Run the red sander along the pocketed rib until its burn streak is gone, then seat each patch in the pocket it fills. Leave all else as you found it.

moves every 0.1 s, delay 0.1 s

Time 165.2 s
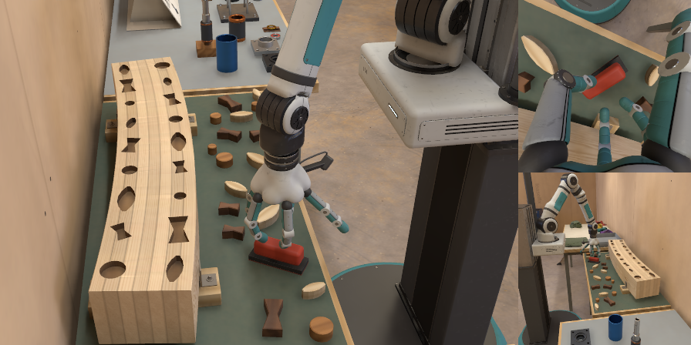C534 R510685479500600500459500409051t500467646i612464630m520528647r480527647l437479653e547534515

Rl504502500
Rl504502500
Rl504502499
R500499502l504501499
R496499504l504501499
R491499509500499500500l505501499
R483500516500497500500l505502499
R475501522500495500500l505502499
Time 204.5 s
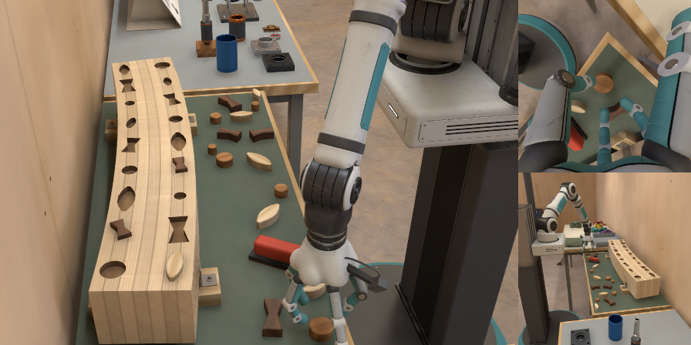C534 R526693434500600501401500510053t500466647i612463629m520528647r480528647l387463629e554550490

R502507501
hold
hold
hold
R500506501t500503500m498497500r503497500
R500512501t500505500m497496500r503496500
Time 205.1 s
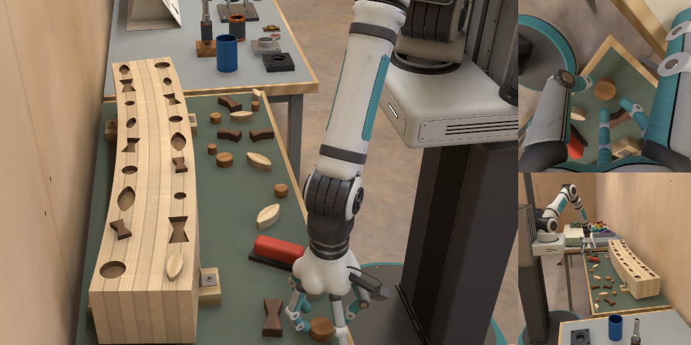C534 R526695434500600501401500510053t500466647i612463629m520528647r480528647l387463629e554552489

R500511501t500505500m497496500r503496500
R500506501t500505500m497496500r503495500
Rt500505500m497496500r503495500
R501503501t500505500m497496500r503495500
Rt500505500m497496500r504495500
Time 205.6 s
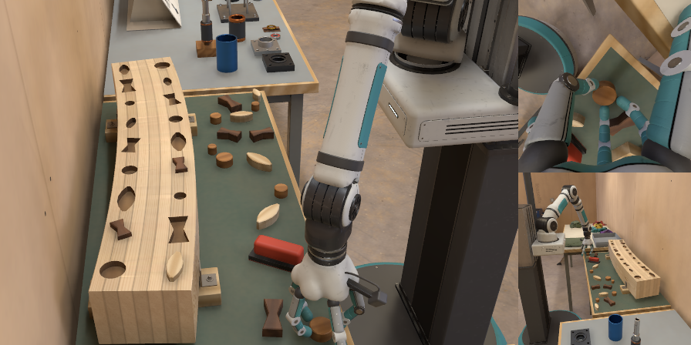C534 R526699434500600498401500510038t500474647i616462626m516522647r484522647l387463629e553553488

Rt500499500m498498500r501499500
Rt500507496i496502504m496495497r505494496l502500502
R501501501t500514493i494502506m493491494r508489493l505502505
R500496501t500519490m491487492r510486491l506502505
R497488501t500518491m491488493l506502505
R490477501t500511495i494502505m492491495r508489494l506502505
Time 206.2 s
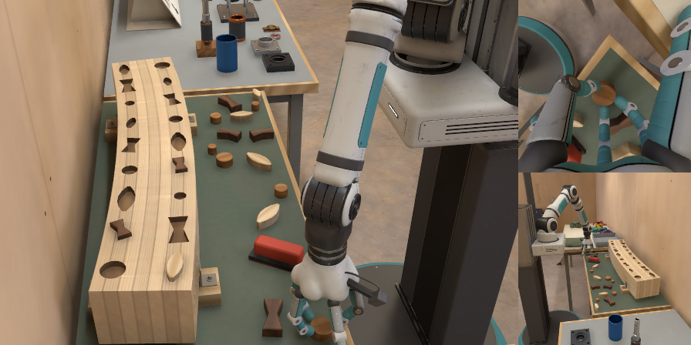C534 R526698434500600499401500510028t500479645i613463628m514517645r486518646l392465634e553552489

R481466500t500506497i494502505r505493496l506502505
R472462500t500502500i494502505m498497499r503497499l506502505
R466462499t500488508i504499496m505508506r495509507l492497493
R470470499t500491508i506499495m503505506r496506507
R485485500t500495506m502504505r498504505
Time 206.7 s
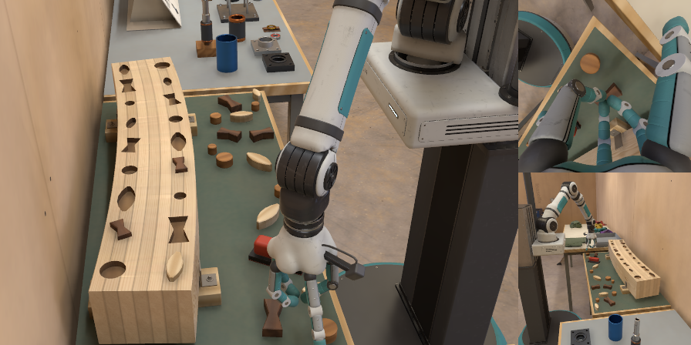C534 R513681433500600500401500510014t500485643i608464633m509512644r491512644l394466635e550546496

R497496501t500503501m499498501r501498501
Rt500506500m497496500r503496500
Rt500500499m500501500r500501500
Rt500494500m503504500r497505500
Rt500489500m505508500r494508500l499500499
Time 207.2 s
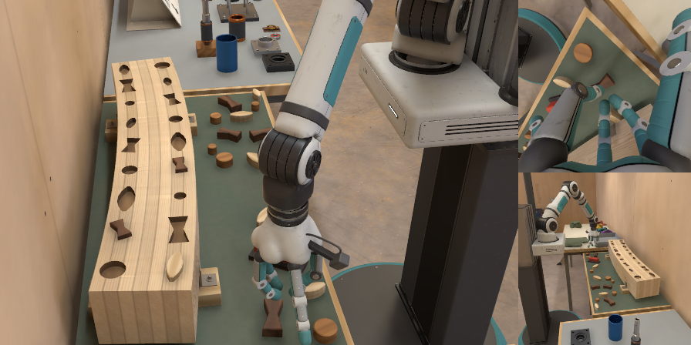C534 R510679433500600501401500510014t500486646i613464629m509513647r491512647l388464630e550546496

Rt500488500m507509500r493509500
Rt500488500m507510500r493510500
Rt500489500m507510500r493510500l498499498
Rt500492500
Rm503504500
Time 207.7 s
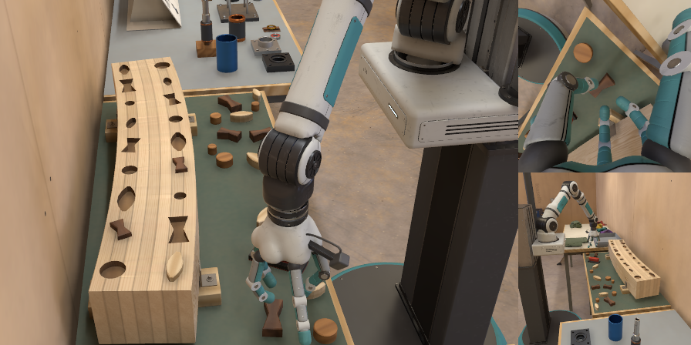C534 R510679433500600501401500510048t500468646i613464629m518526646r482525646l389464631e550546496

Rr498502500l499500499
Rm501501500
hold
hold
R505499501500499500500r501499500
R511499501500496500500t500504499i498500502m498497499r502497499l500500499
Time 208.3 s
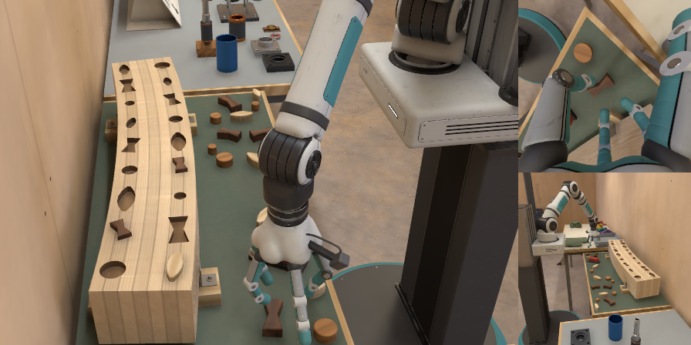C534 R511679433500600501400500510054t500465646i613464629m521529646r479528647l389464631e550546496

R518500501500489500500t500501500i500499500m500499500r501499500l498499498
R523501501500481500500t500502500i499500501m499498500r501498500l498499498
R526505501499476500500t500499501i500500499m501501501r499501501l496499496
R526510500499474500500l498499498
R523517501500473500500i501500499m500501500l498499498
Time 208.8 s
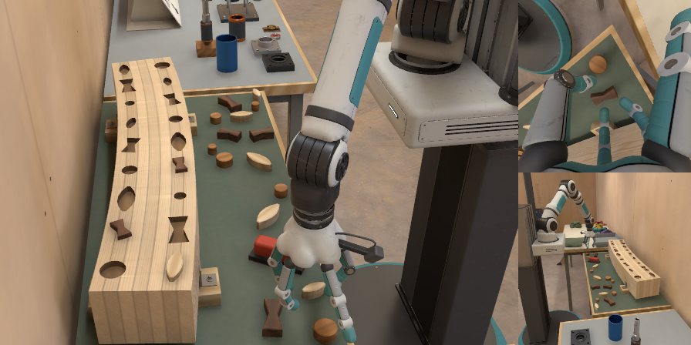C534 R523681433500600500403500475052t500466647i611463630m520528647r480527647l389464631e555544495

R517521501500474500500
R511524501500476499500l499500499
R507522501500478499500
R504518501500485500500
R502512501500493500500
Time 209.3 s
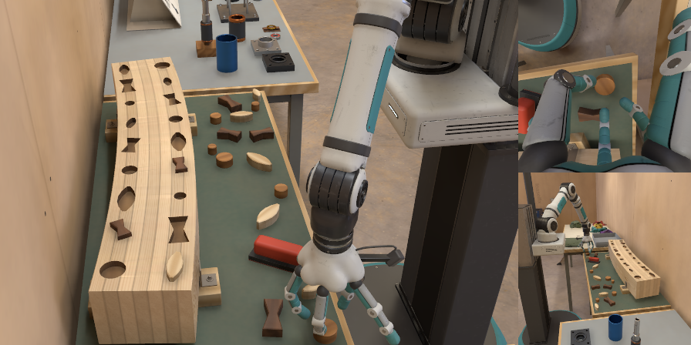C534 R528693433500600501421501438053t500466647i613463629m520528646r480528647l388463630e555550490

R501506501
hold
hold
R501506502t500502500m499499500r502498500
R500512502t500505500m498496500r504495500
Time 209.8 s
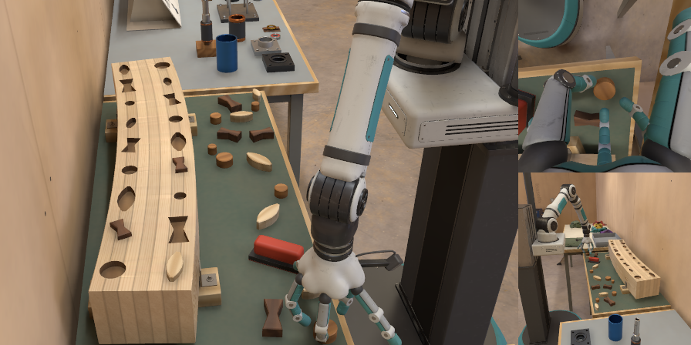C534 R528696433501600501422501437052t500466647i613463629m520528646r480527647l387463629e554552488

R500512501t500505500
R500506500t500505500m498496500r504495500
R501502501t500505500m497496500r504495500
Rt500505500m497496500r504495500
Rt500505500m497496500r504495499
